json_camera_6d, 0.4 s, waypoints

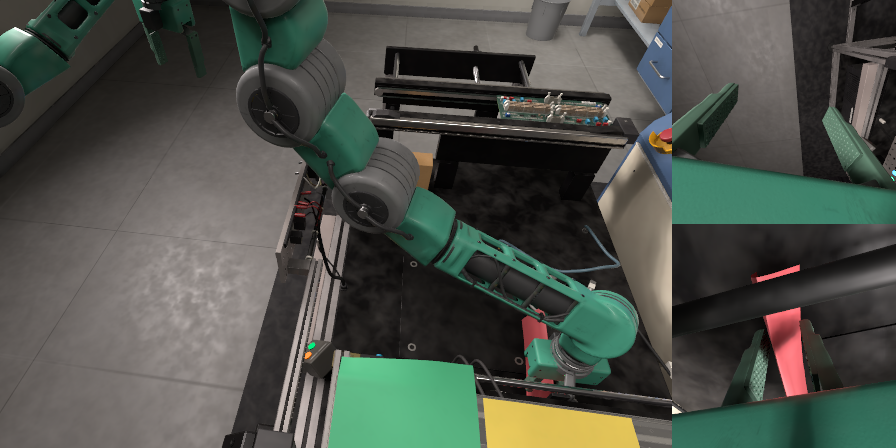R 379 303 787, 0 67 74, -99 -10 9, 36. L -339 -349 927, 2 65 76, 87 37 -34, 104. Base. Camera 1411, 0 -67 -74
{"right": {"position": [0.379, 0.303, 0.787], "rotation": [-0.130, 0.737, -0.663, -0.991, -0.097, 0.088], "gripper": 0.036}, "left": {"position": [-0.339, -0.349, 0.927], "rotation": [0.498, -0.662, 0.560, 0.867, 0.367, -0.338], "gripper": 0.104}, "base": [0.000, 0.000, 0.000]}

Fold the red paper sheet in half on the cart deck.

{"right": {"position": [0.379, 0.293, 0.771], "rotation": [-0.131, 0.738, -0.662, -0.991, -0.097, 0.088], "gripper": 0.065}, "left": {"position": [-0.339, -0.349, 0.927], "rotation": [0.498, -0.662, 0.560, 0.867, 0.367, -0.338], "gripper": 0.104}, "base": [0.000, 0.000, 0.000]}
